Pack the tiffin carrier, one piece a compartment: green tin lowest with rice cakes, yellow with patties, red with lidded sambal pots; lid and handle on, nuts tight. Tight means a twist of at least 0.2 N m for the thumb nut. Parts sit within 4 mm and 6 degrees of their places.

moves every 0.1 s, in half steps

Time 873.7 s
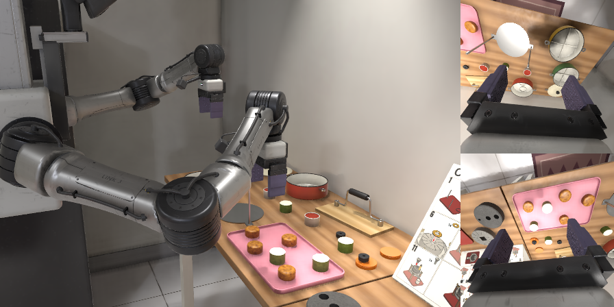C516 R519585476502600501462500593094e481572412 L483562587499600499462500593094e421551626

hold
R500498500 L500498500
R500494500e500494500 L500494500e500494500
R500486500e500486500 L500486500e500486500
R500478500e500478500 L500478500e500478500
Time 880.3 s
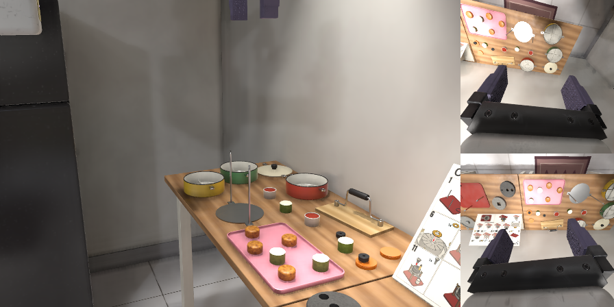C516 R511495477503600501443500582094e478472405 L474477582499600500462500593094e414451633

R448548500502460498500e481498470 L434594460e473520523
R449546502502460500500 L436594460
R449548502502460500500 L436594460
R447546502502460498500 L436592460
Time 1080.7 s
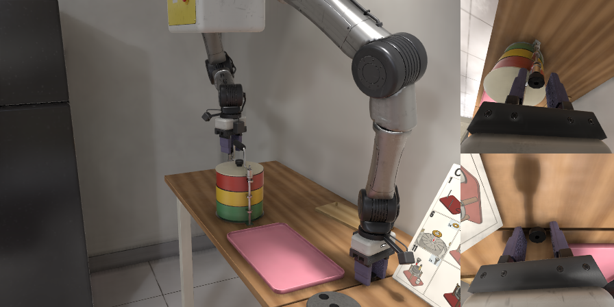C516 R579640469499600501416500446042e571514446 L500593587498600501573501568036e489533667

R500500500500500500460
R500500500500500500460
hold
hold
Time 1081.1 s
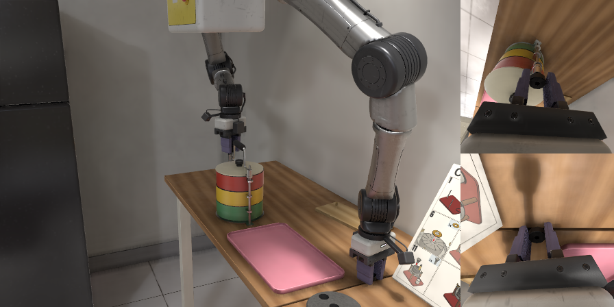C516 R579640469499600501416500446026e571514446 L500593587498600501573501568026e489533667

R502496500
R500478502500498500500
R498456504500496500500
R488436517500486500500
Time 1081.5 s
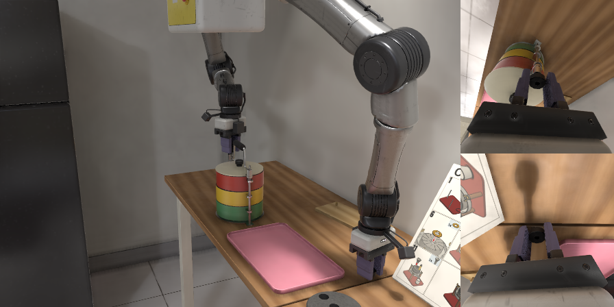C516 R579635469499600501417499445025e571511443 L500593587498600501573501568026e489533667

R478430530500478500500
R476440532500476500500
R479456522500482500500
R489478511500490500500
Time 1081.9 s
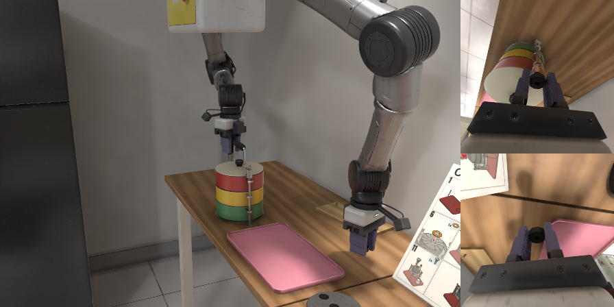C516 R574623475499600501426500433025e571503437 L500593587498600501573501568026e489533667

R498492504
hold
hold
R484490518500490500500
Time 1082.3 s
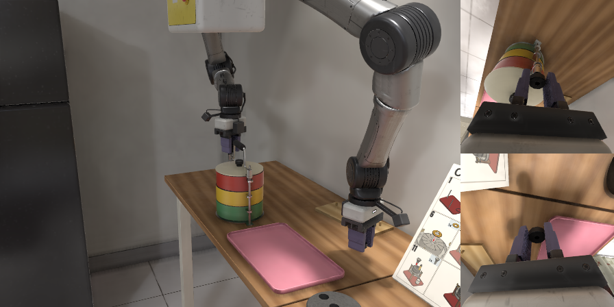C516 R574622475499600501427499432025e571503436 L500593587498600501573501568026e489533667

R463480538500482500500
R445468560500472500500
R437460573500466500500
R430456581500464500500e510512517
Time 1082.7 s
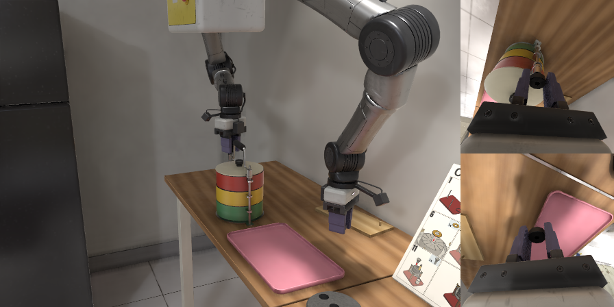C516 R562615488499600500443499418025e571503437 L500593587498600501573501568026e489533667

R428454580500464500500
R430454581502464500500
R431454579502462502500
R429456576500462502500
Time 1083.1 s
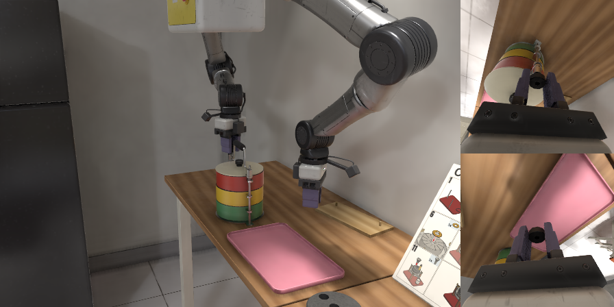C516 R548605504498600500467500406025e573508442 L500593587498600501573501568026e489533667

R429456576500464500500
R428456580500464500500
R428458580500464500500
R430458583500462500500e510556586
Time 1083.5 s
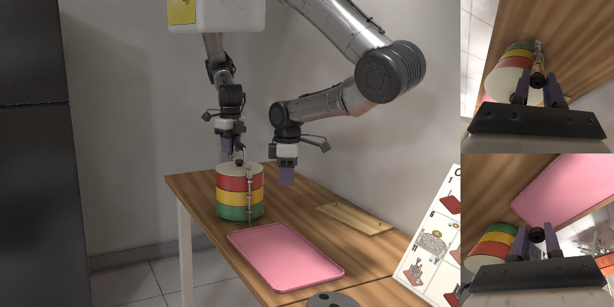C516 R533596520498600500492500400025e575518454 L500593587498600501573501568026e489533667

R431458579500462500500e509556594
R431458579500462500500
R428460580500464500500
R428464580500464500500
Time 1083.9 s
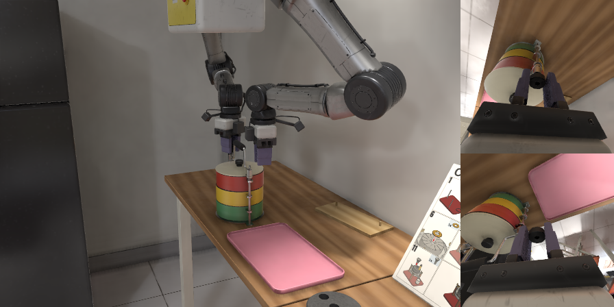C516 R518587537499600500519500402025e575530474 L500593587498600501573501568026e489533667

R435472573500468500500
R459500546500480500500
R482524516
R498526500
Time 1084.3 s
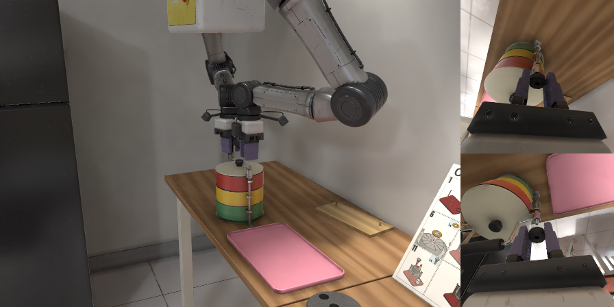C516 R511588545499600499531499405025e572536489 L500593587498600501573501568026e489534667

hold
hold
hold
R502508502
R502516502
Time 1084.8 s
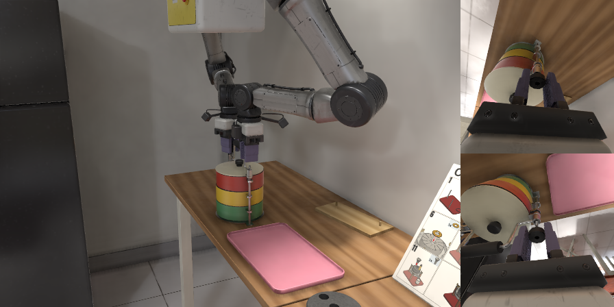C516 R511589545499600499530500405025e572536489 L500593587498600501573501568026e489533667

R502520502
R500516500
R500516500
R502514500
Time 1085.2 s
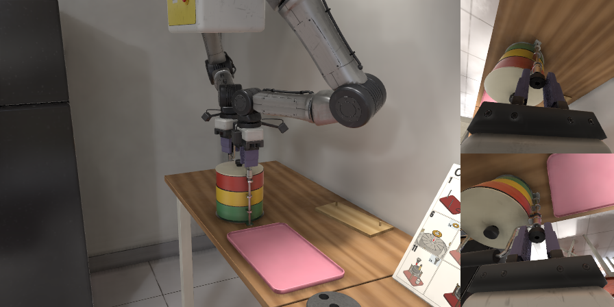C516 R511593545499600499530500405025e571537489 L500593587498600501573501568026e489533667

R502508500
hold
hold
R502506500
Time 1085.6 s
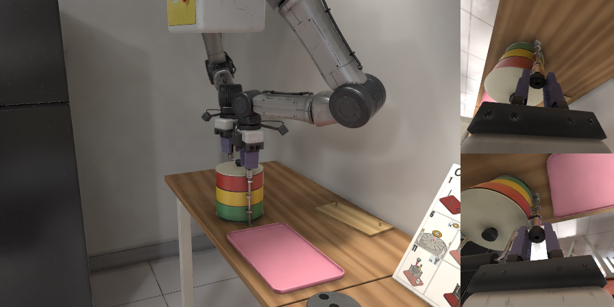C516 R511594545499600499530500405025e571537489 L500593587498600501573501568026e489533667

R502510500500502500500 L500502500500502498500
R502508500500518500500 L500502500500518498500
R502504500500540500500 L500502500500540500500e534490502
R502504500500568500500 L500502500500570500500
